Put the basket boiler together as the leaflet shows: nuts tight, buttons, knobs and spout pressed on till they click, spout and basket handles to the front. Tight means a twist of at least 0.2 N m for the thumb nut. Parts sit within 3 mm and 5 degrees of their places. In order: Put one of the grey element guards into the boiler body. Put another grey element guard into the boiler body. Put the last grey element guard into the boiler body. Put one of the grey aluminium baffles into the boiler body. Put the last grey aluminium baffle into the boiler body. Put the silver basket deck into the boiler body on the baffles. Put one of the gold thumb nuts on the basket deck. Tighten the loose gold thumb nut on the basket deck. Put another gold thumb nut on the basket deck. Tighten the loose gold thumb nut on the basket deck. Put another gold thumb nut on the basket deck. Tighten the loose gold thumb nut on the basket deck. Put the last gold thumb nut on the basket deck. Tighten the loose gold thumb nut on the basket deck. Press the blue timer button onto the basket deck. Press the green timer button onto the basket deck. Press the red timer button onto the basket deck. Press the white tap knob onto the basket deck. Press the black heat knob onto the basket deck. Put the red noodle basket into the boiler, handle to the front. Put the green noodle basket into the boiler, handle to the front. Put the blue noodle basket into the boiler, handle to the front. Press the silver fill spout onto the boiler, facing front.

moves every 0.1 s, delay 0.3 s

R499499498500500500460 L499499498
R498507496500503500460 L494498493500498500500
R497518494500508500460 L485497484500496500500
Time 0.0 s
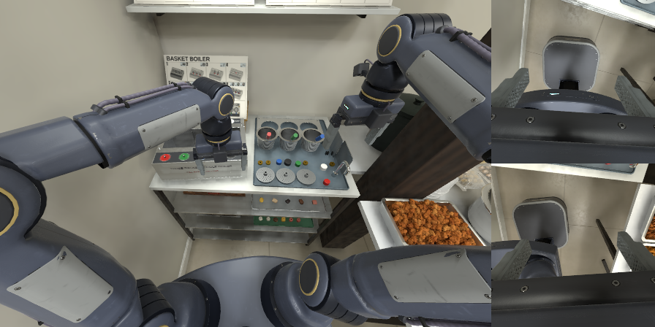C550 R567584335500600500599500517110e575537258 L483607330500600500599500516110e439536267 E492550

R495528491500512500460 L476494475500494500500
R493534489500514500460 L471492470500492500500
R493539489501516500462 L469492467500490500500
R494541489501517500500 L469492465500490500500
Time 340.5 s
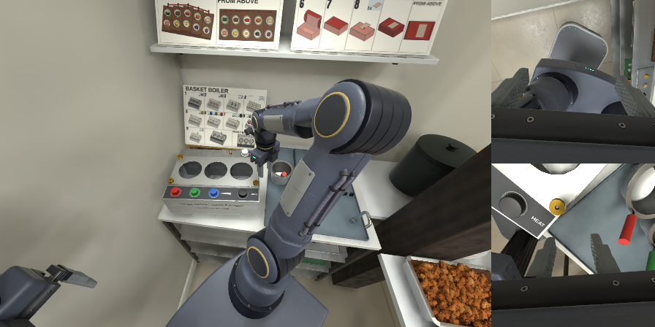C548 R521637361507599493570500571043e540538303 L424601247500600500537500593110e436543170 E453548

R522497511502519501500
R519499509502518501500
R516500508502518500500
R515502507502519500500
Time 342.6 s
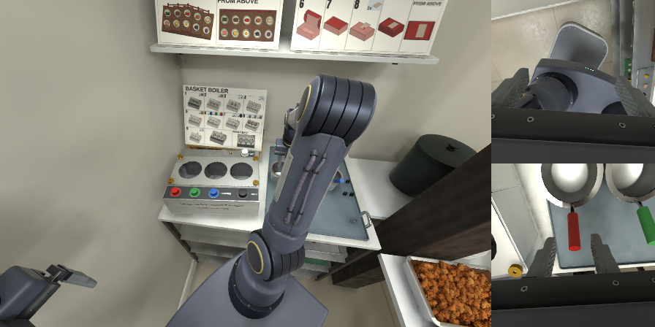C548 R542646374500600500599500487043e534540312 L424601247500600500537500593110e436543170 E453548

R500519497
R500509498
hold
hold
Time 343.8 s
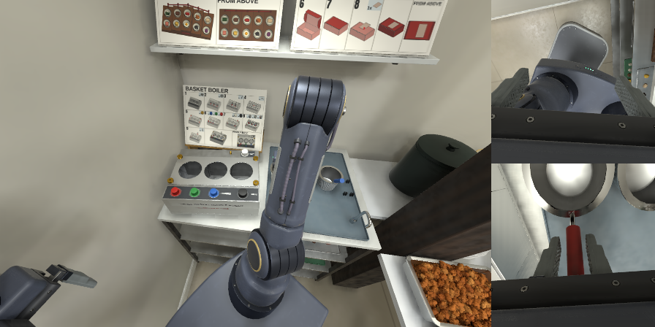C548 R542661374500600500599500488024e531544323 L424601247500600500537500593110e436543170 E453548

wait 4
R501485498
R502470497
R503457497
R503451498
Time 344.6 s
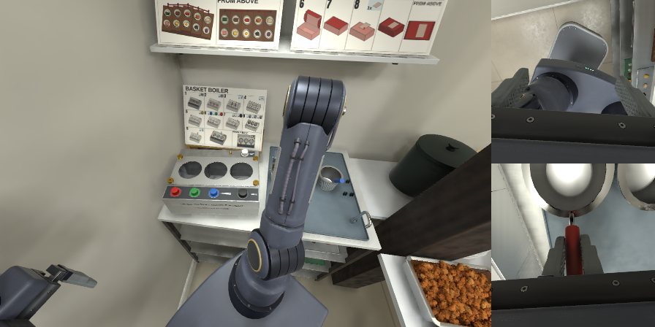C548 R542661374500600500599500488018e531544323 L424601247500600500537500593110e436543170 E453548

R500446499
R495445499501499500500
R483450498
R472458497500498500500
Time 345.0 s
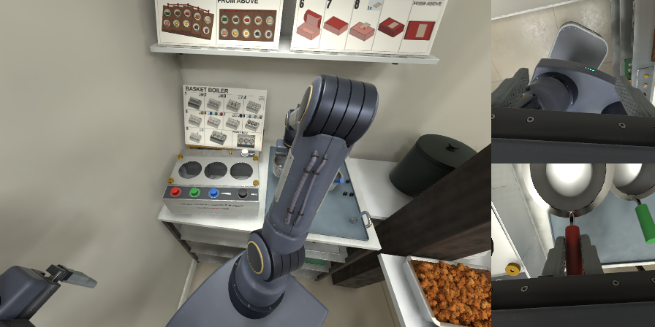C548 R543645373500600499599500487018e535539311 L424601247500600500537500593110e436543170 E453548

R460467496
R453473495500498501500
R450480494
R449485493
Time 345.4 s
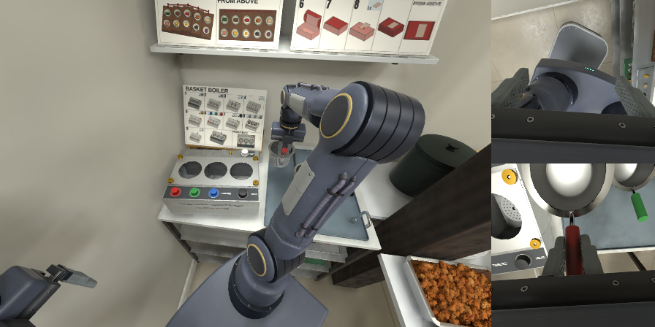C548 R534622372501600499599499489018e541538300 L424601247500600500537500593110e436543170 E453548

R449489492501499500500
R448489492501498500500
R448489492
R447490493500498501500
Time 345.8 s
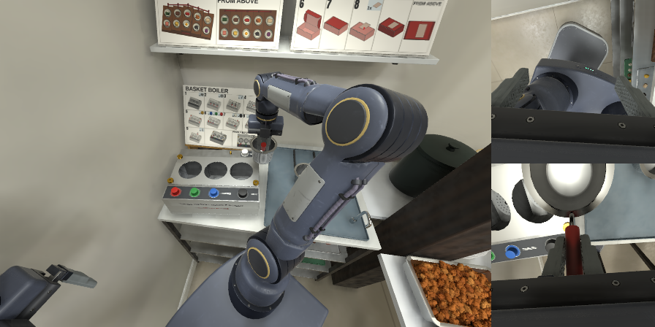C548 R513615369500600499600500491018e542538299 L424601247500600500537500593110e436543170 E453548

R447490494
R447489494
R446490494501498500500
R449492493
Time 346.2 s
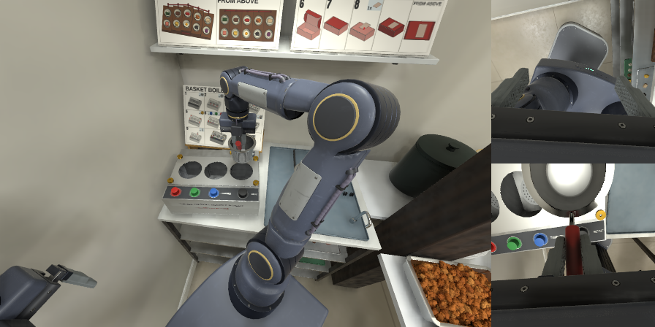C548 R491611366500600500600499493018e539538304 L424601247500600500537500593110e436543170 E453548

R450491493
R450488494500499501500
R450490495500498501500
R449496495
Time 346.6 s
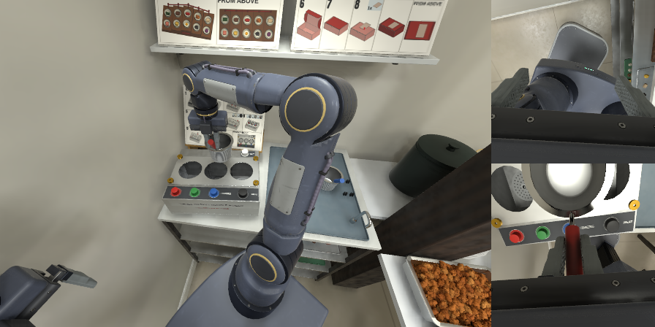C548 R469607363501600500600499495018e529539311 L424601247500600500537500593110e436543170 E453548

R452506495501498500500
R455516495
R469528497501498501500
R484535498
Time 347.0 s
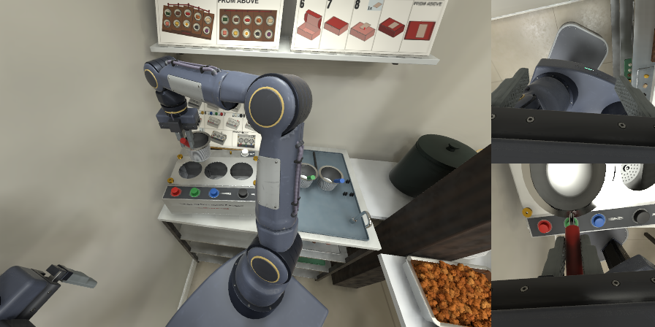C548 R447605361501600499600499497018e515541318 L424601247500600500537500593110e436543170 E453548

R496533499
R500526499500500500500
R502514499
hold
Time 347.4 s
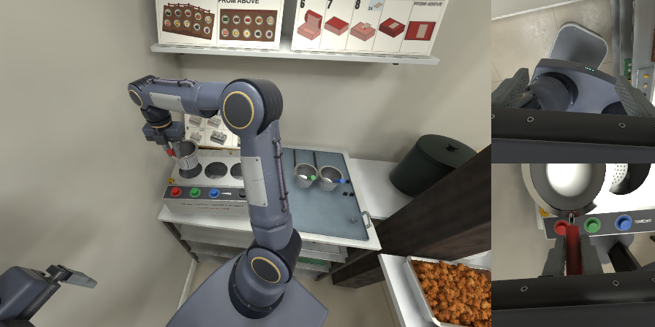C548 R436615359500600500600500500018e504544322 L424601247500600500537500593110e436544169 E453548

hold
hold
R501498500501500500500
hold
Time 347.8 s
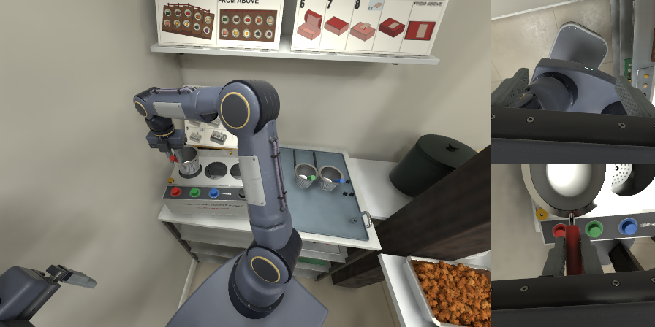C548 R436623359500600499600500500018e503545323 L424601247500600500537500593110e436544169 E453548

R501504499
R501513498
R501522498
R500529499
R499531499
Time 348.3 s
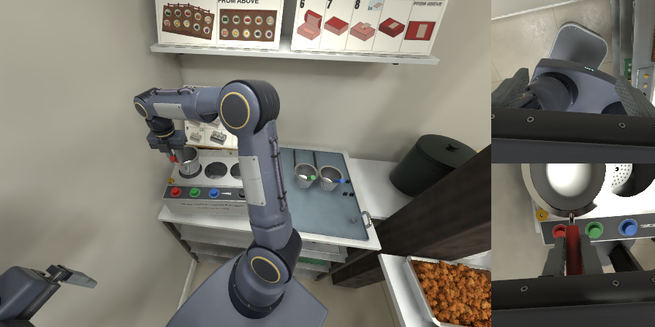C548 R436624359500600500600500500018e503545323 L424601247500600500537500593110e436544169 E453548

R499531499
R500527498
R501521499
R501513499
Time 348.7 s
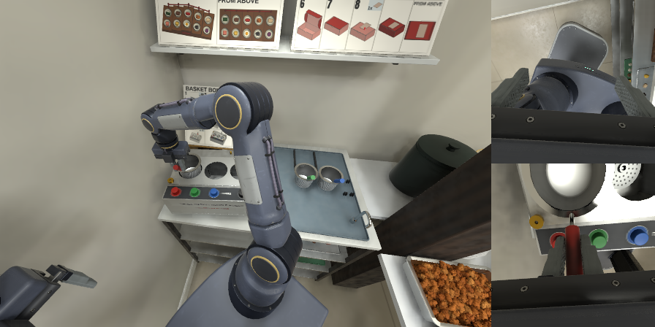C548 R435637359500600500600500500018e500547325 L424601247500600500537500593110e436544169 E453548

R501506500
hold
hold
R501498499
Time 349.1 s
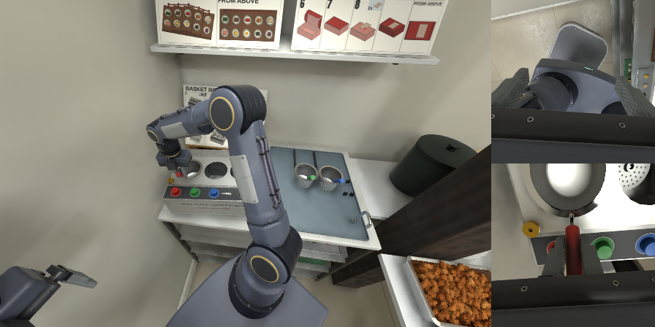C548 R435645359500600500600500500018e497550327 L424601247500600500537500593110e436544169 E453548

R501499499
R502501499
R502503499
R502503499
R501502499
hold
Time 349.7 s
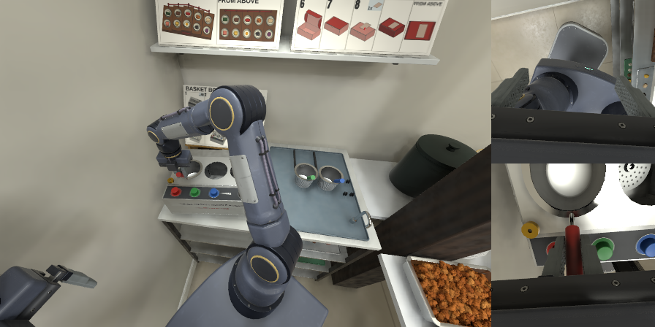C548 R436646359500600500600500500018e497550327 L424601247500600500537500593110e436544169 E453548

R501498499
hold
hold
R500499500
hold
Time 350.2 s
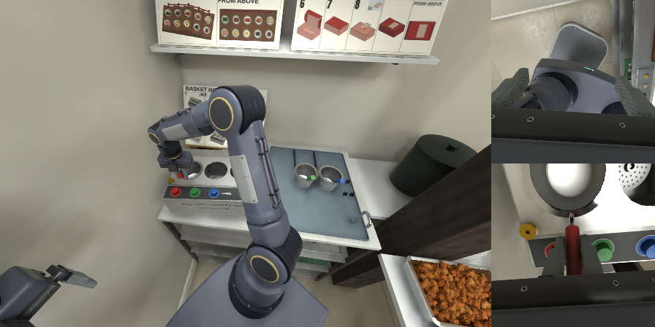C548 R436647359500600500600500500018e496550327 L424601247500600500537500593110e436544169 E453548

hold
R501499499500500500526
hold
hold
hold
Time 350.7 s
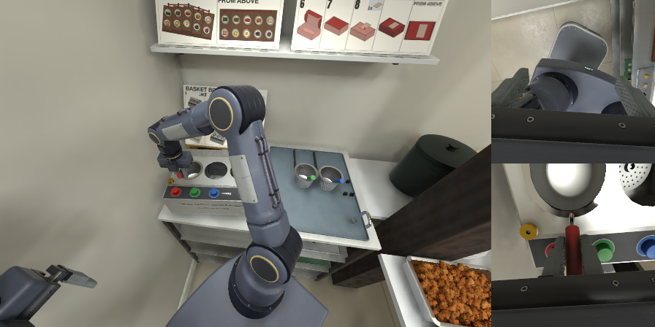C548 R436647359500600500600500500018e496550327 L424601247500600500537500593110e436544169 E453548

hold
hold
hold
hold
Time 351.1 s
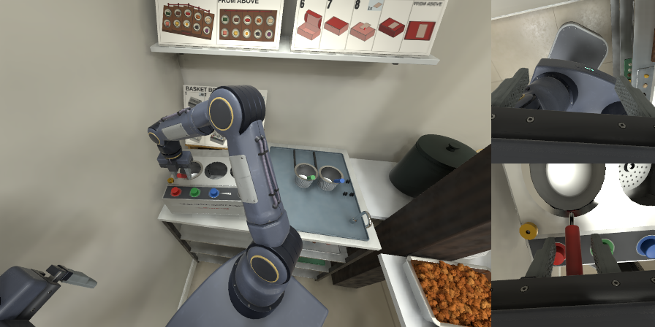C548 R436647359500600500600500500044e496550327 L424601247500600500537500593110e436544169 E453548

R502485501
R503469501
R506457500
R512456499500501500500
R528464502
R543479503500501500500
